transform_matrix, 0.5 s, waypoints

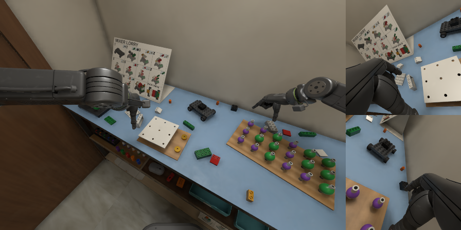R 551 -405 105, 0 0 -100, 83 55 0, 59, tips 13 -11 103, 13 86 105, 5 36 63, -8 34 56, -18 33 50. L 457 125 187, 0 0 -100, -100 0 0, 61, tips 13 11 103, 13 -89 104, 5 -37 62, -8 -33 56, -18 -32 50. Base. Head 0 46. Camera 134 -1 522, 70 0 -72, 0 -100 0
right matrix: -0.553 0.833 0.003 0.551 0.833 0.553 0.001 -0.405 -0.001 0.002 -1.000 0.105; gripper: 0.059; thumb: 0.013 -0.011 0.103; index: 0.013 0.086 0.105; middle: 0.005 0.036 0.063; ring: -0.008 0.034 0.056; little: -0.018 0.033 0.050
left matrix: 0.000 -1.000 -0.002 0.457 -1.000 0.000 0.001 0.125 -0.001 0.002 -1.000 0.187; gripper: 0.061; thumb: 0.013 0.011 0.103; index: 0.013 -0.089 0.104; middle: 0.005 -0.037 0.062; ring: -0.008 -0.033 0.056; little: -0.018 -0.032 0.050
base: 0.000 0.000 0.000
head: -0.001 0.799

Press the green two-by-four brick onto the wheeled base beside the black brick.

right matrix: -0.731 0.682 0.000 0.516 0.682 0.731 0.002 -0.490 0.002 0.001 -1.000 0.077; thumb: 0.013 -0.010 0.103; index: 0.013 0.089 0.103; ring: -0.008 0.033 0.056
left matrix: 0.000 -1.000 -0.002 0.457 -1.000 0.000 0.002 0.125 -0.002 0.002 -1.000 0.187; thumb: 0.013 0.010 0.103; middle: 0.005 -0.036 0.063
base: 0.000 0.000 0.001
